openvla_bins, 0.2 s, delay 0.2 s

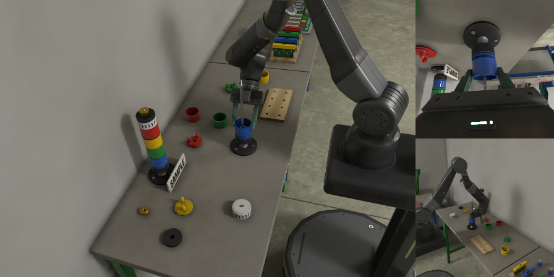R 124 -49 1210, -15 99 3, 94 15 -30, 57. Base. Camera 911, -10 -72 -69

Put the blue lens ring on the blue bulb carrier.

128 130 129 128 128 128 109 128 128 128
